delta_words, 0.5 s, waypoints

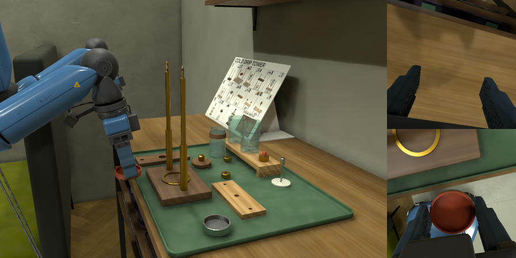R -145 287 678, 19 98 6, 29 0 -96, 58. L -262 270 1162, 29 95 13, -42 0 91, 78. Base. Camera 378, 0 29 96, 100 0 0

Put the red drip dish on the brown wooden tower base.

R right 64 down 14 away 52 ccw 2 close 10 L away 1 B500500500
